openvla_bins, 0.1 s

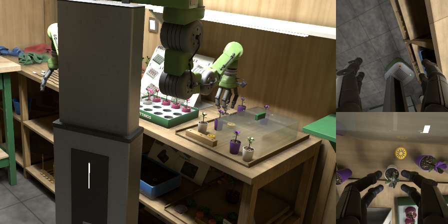R 270 -28 1764, -7 94 33, -66 21 -72, 41, tips 18 -29 147, 18 28 147, -18 29 147, -18 -28 147. L -518 -117 1793, -7 94 33, 93 -5 36, 126, tips 18 74 147, 18 -74 147, -18 -74 147, -18 74 147. Base. Camera 1473, 8 -94 -33

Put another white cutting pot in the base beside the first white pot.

127 134 131 128 128 128 83 128 128 128 128 128 128 128 128 128 128 128 128 128 128 128 128 128 128 255 128 128 128 128 128 128 128 128 128 128 128 128 128 128 128
